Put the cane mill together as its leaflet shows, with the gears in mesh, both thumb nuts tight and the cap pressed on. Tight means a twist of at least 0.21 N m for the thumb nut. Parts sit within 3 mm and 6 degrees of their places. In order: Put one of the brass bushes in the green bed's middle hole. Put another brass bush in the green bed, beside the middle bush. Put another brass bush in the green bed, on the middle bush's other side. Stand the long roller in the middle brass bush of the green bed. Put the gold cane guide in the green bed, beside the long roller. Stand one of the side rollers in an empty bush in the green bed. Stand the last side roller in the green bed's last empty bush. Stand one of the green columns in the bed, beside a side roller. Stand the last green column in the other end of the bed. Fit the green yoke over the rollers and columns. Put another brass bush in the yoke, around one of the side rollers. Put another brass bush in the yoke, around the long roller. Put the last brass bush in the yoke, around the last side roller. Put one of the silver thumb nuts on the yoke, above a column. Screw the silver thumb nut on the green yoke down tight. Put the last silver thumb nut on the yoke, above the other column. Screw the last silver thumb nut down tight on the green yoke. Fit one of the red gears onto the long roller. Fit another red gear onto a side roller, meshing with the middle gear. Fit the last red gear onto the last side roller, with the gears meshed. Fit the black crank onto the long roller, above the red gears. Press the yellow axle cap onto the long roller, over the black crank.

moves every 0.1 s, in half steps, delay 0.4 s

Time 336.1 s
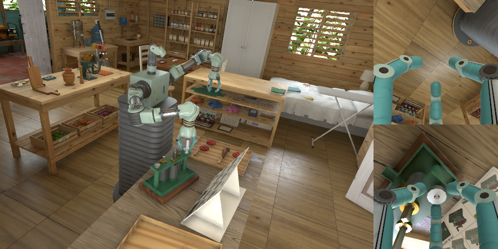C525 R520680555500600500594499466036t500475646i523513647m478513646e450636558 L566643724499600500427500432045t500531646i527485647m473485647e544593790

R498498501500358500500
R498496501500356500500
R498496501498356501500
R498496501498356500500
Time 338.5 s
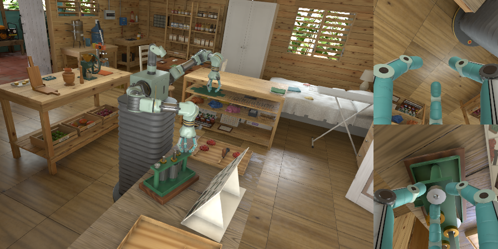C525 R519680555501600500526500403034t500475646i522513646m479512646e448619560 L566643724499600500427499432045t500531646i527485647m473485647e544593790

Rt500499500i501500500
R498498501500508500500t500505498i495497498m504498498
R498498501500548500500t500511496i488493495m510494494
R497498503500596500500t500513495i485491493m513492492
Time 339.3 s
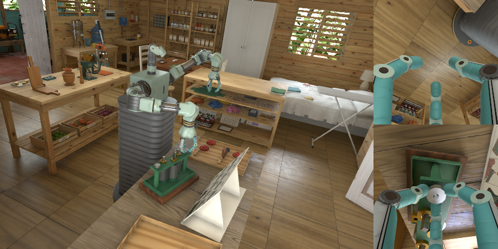C525 R519680555500600500539500408024t500480647i519511646m485510646e448618560 L566643723499600500427500432045t500531646i527485647m473485647e544593790

R498498500500644500500t500519491i479489488m519487488e508508500
R498498500500644500500m519488488
R498496500500642500500
R498496500500642500500i481488489
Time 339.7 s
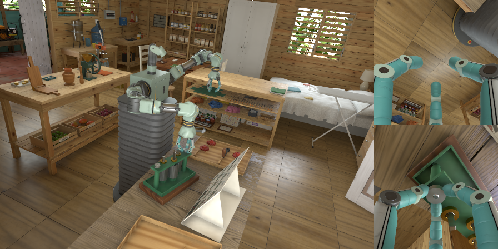C525 R519680555501600500446500416022t500480647i518510646m485509646e448621559 L566643724499600500427499432045t500531646i527485647m473485647e544593790

R499496498500642500500
R499498498500644500500
R497498497500644498500
R497498497500644498500
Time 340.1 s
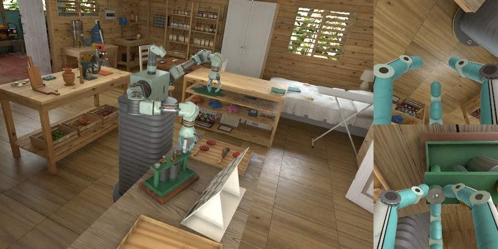C525 R519680556501600500403501477022t500480647i517511646m485509646e448622559 L566643724499600500427499432045t500531646i527485647m473485647e544592790

R494496499500642500500
R494496499500642500500
R494496499502644500500
R494496499502644500500
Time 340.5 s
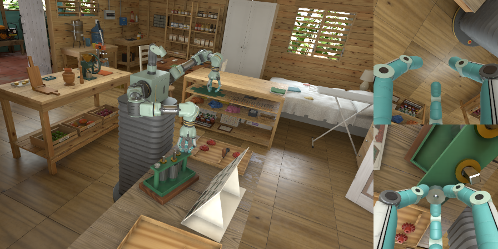C525 R520680556501600500421501561022t500480647i516511646m484509646e448625559 L566643724499600500427499432045t500531646i527485647m473485647e544593790

R494496499502644500500
R494496501500642500500i482486489m520487488
R494498501500644500500
R494498501500644500500
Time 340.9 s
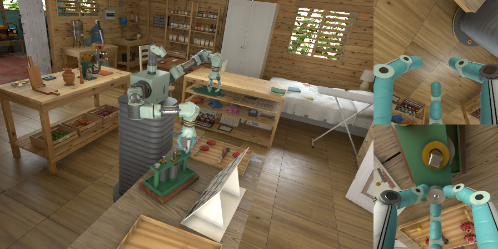C525 R520680556501600500497500600022t500481647i516512646m484509646e448628559 L567643724499600500427499432045t500531646i527485647m473485647e544593790

R493498503502644500500e506512501
R495498503502642499500
R495496503502642499500
R495496503502634500500t500513494i486488492m515489491
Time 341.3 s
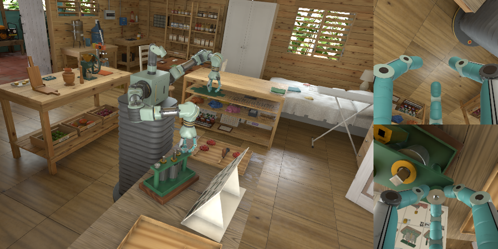C525 R520680555501600499576500565022t500481646i516512646m484510646e449632558 L566643724499600500427499432045t500531646i527485647m473485647e544593790

R495498503500594500500t500505498i495496497m505496497
Rt500499500i500501500m499500500
R497496503500512500500t500498500i501501500m498501500
Rt500497500i502501500m497501500
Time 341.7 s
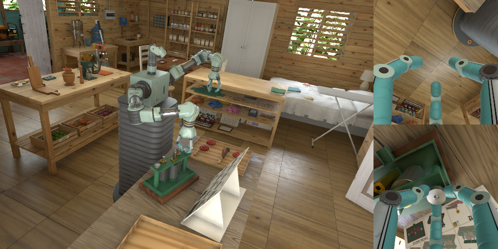C525 R520680555501600500599499483022t500481646i517512646m484510646e449634558 L566643723499600500427499432045t500531646i527485647m473485647e544593790

Rt500496500i503501500m496501500
R500498502500500500500t500495500i504501500m495501500
Ri503500500
Ri501499500
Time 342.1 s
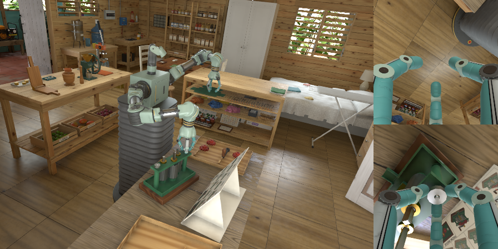C525 R519680555501600500589499454027t500480647i519514647m483512647e449636558 L566643724499600500427499432045t500531646i527485647m473485647e544593790

hold
hold
hold
R497494503500452500500
R499492504500402500500
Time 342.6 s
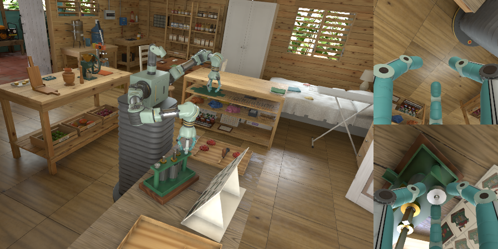C525 R520680555500600500589500454036t500474647i522513647m477513647e450636558 L566643724499600500427499432045t500531646i527485647m473485647e544593790

R500490502498368500500
R500494502498362500500
R498496501498360500500
R498498501500358500500
R498498501500358500500
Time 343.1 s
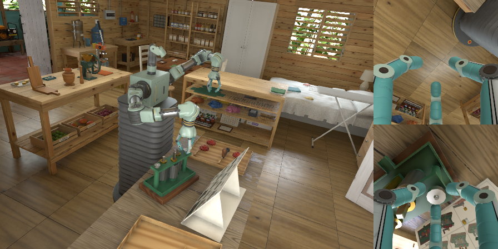C525 R520680555500600500599500488036t500474647i522513647m477513647e450635558 L566643723499600500427500432045t500531646i527485647m473485647e544593790

R498498501498360501500
R498496501498360500500
R497496503498360500500
R498496501500360500500
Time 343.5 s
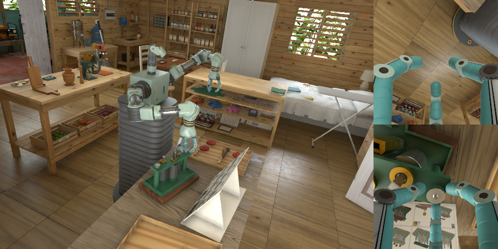C525 R520679556501600500573499568036t500474647i522513647m477513647e449631559 L566643724499600500427500432045t500531646i527485647m473485647e544593790

R498498501498360500500
R498498501498360501500
R500498502498360500500
R500498502500360500500
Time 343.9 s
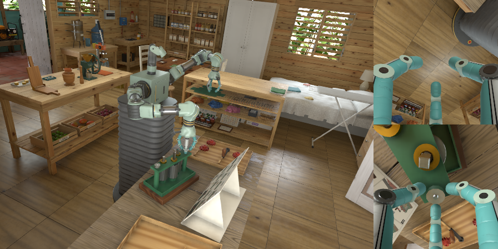C525 R519679556501600500495500600036t500474647i522513647m477513647e449628559 L566643724499600500427499432045t500531646i527485647m473485647e544593790

R500496502500360500500
R498496501498358500500
R498498501498358500500i502500500
R498498501498358500500i501500500
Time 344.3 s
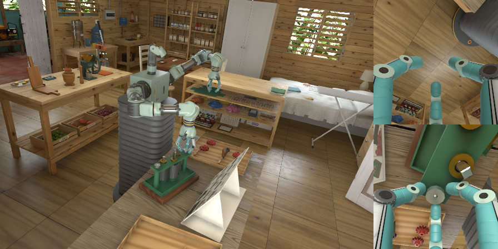C525 R519680555501600500420501560036t500474647i522513647m477513647e448625559 L566643724499600500427500432045t500531646i527485647m473485647e544593790

R498498501500360500500
R496500501500360500500
R496502499498360500500
R496500499498360500500
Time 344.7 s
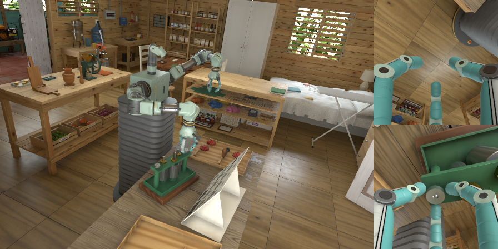C525 R519680555501600500403501477036t500474647i522513647m477513647e448623559 L566643724499600500427499432045t500531646i527485647m473485647e544593790

R496498501498368501500t500504500i497498500m504498500
R498496501500408500500t500505500i496498500
R498498501500454500500t500505500i496498500m504497500
Rt500505500i496498500m505499500
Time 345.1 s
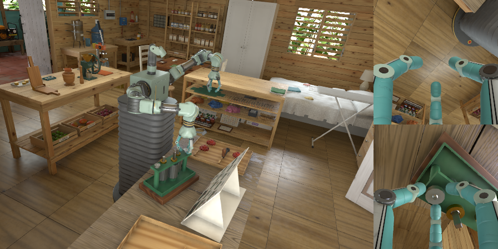C525 R519680555501600500455500411036t500474647i523513647m477513647e448621560 L566643724499600500427499432045t500531646i527485647m473485647e544593790

Rt500500499i496497500m504498500
Ri500499500m505498500
Rt500506498i495497498m505498498
R498498501t500514495i487493493m512494493
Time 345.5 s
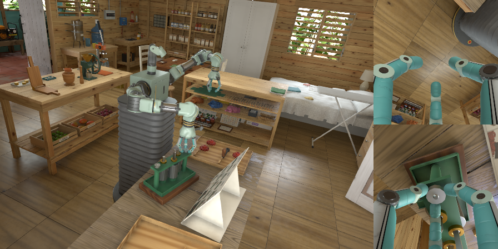C525 R519680555501600500505500400027t500478647i519511647m482510646e448619560 L566643724499600500427499432045t500531646i527485647m473485647e544593790

Rt500516494i483491491m514493491
Rt500516493i482490490m515492491
R498496501500508500500t500517493i480489489m517491490
R498496500500548500500t500518491i478487487m519489488
R498496500500594500500
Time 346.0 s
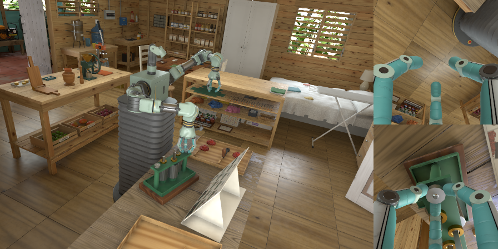C525 R519680555501600500505500400023t500480646i518510647m485508646e448619560 L566643724499600500427499432045t500531646i527485647m473485647e544593790

R498496500500628500500
R498496500500640500500
R498494500500642500500
R499496498500642500500
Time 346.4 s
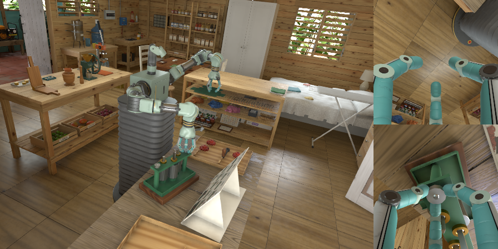C525 R519680555500600500489500401022t500480646i518510646m485508646e448620560 L566643724499600500427499432045t500531646i527485647m473485647e544593790

R499496498500642498500e506506499
R499496498498642500500
R497496497500642500500i481486488m521491489
R497496497500642500500
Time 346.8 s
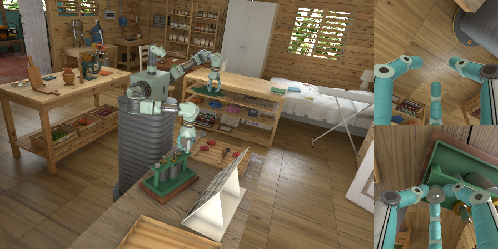C525 R519680556500600500419500442022t500480646i517510646m484507646e448622559 L566643724499600500427499432045t500531646i527485647m473485647e544593790

R497496497500642498500
R497496497500642500500
R495496497500642500500
R494496499500642500500
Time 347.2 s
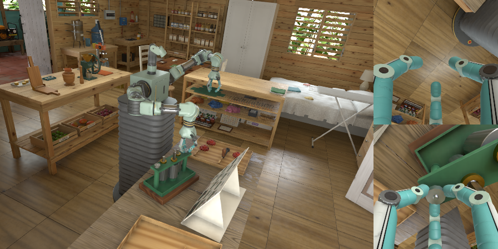C525 R520680556500600500403500525022t500480646i516511646m484507646e448623559 L567643724499600500427499432045t500531646i527485647m473485647e544593790

R494498499500642500500t500517492m522490487
R492498498500642500500
R492496498502642500500
R492496500502642500500
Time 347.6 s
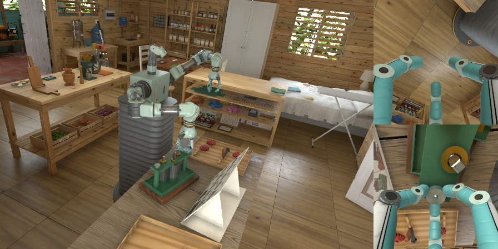C525 R520680556501600500457500590022t500481646i516511646m484508646e449626559 L567643724499600500427499432045t500531646i527485647m473485647e544593790

R492496500502642499500
R491498502500642500500i479486487m519487487
R491498504500644500500i477488487m517486488
R493498504500644500500i474490486m515483488
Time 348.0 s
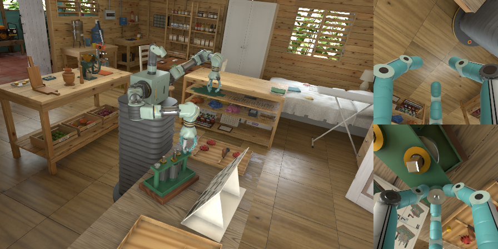C525 R520680555501600500541500591022t500481646i518510646m485510646e449629559 L567643724499600500427499432045t500531646i527485647m473485647e544593790

R495498503502644499500i474495487m514478488
R498496501502634499500t500514493i474500488m511474488
R498496500502594500500i473502488m509471488
R498496500500548500500t501515493i472505488m508469488
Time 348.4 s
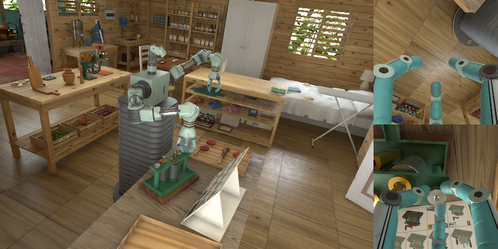C525 R519681555501600499596500527022t500483646i520503646m489516645e449633558 L566643724499600500427500432045t500531646i527485647m473485647e544593790

Rt501516492i472508489m507468487
Rt501516492i475508490
hold
Rt501513494i485498494m509477491
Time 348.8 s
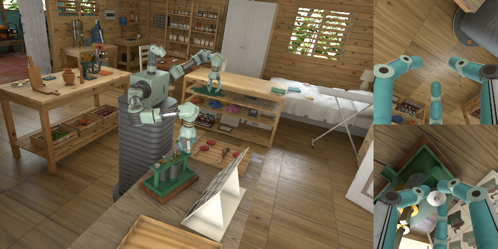C525 R520681556500600500590500456021t500482646i518501644m491518645e450636559 L567643724499600500427499432045t500531646i527485647m473485647e544593790

Rt500505498i495500498m504494498
Rt500499500i501500500m499500500
Rt500498500i501501500m498500500
Rt500496500i501501499m496500500
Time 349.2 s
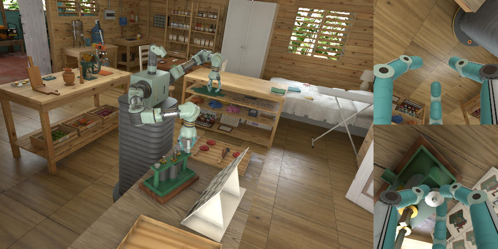C525 R520681556501600500589500455020t500481646i515506645m490517645e450637559 L567643724499600500427499432045t500531646i527485647m473485647e544593790

Rt500496500i501502499m495500500
Rt500496500i501505500m492500501
Rt500497500i501506500m491495501
Ri501506501
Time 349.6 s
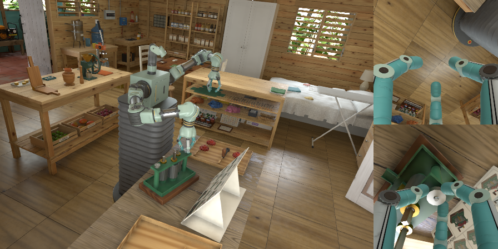C525 R520680555501600500589499455027t500479647i520507646m490520645e450636558 L566643724499600500427499432045t500531646i527485647m473485647e544593790

Ri501505501m496495500
R499496504500492500500i500502501
R501494504500452500500i500499500
R501490504500404500500m499499500
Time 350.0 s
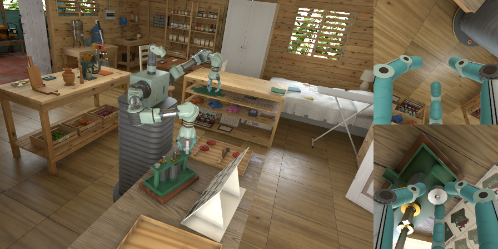C525 R519681555501600500589499454035t500475647i522512646m481517646e449636558 L566643723499600500427499432045t500531646i527485647m473485647e544593790

R500494502498372500500
R498498501498362500500
R496502501498360500500
R496500501500368500500t500504500i497498500m503498500
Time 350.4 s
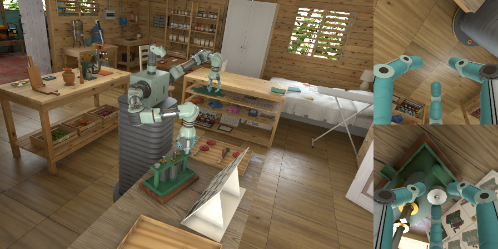C525 R520680555501600500595499469036t500474647i523514647m478513646e450636558 L566643723499600500427500432045t500531646i527485647m473485647e544593790

R498498501500408500500t500505500i496498500m504498500
R498498501500454500500t500505500i496498500
Rt500505500i496498500m501499500
Rt500505500i496498500m500501500
